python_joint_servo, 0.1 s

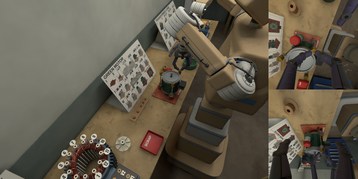R joints 108 45 -112 131 -42 3 1, 313 -117 181, 5 54 -84, -100 9 1, 126, tips 0 -75 146, 0 74 147. L joints 122 -14 -109 101 -58 24 -136, 281 -11 185, 0 0 -100, -95 -30 0, 7, tips 0 13 145, 0 -11 146. Torso joints 541. Base. Camera 124 745 862, 37 -54 -76, -87 -48 -9
right.servo_j([1.879, 0.784, -1.957, 2.284, -0.729, 0.046, 0.013])
right.gripper.move(0.126)
right.move_thumb(0.000, -0.075, 0.146)
right.move_index(0.000, 0.074, 0.147)
left.servo_j([2.127, -0.242, -1.902, 1.767, -1.011, 0.426, -2.368])
left.gripper.move(0.007)
left.move_thumb(0.000, 0.013, 0.145)
left.move_index(0.000, -0.011, 0.146)
torso.move(0.541)
base.move(0.000, 0.000, 0.000)

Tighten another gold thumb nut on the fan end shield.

right.servo_j([1.878, 0.785, -1.957, 2.288, -0.729, 0.043, 0.014])
left.servo_j([2.131, -0.242, -1.897, 1.772, -1.013, 0.425, -2.363])
left.gripper.move(0.012)
left.move_thumb(0.000, 0.015, 0.146)
left.move_index(0.000, -0.014, 0.146)
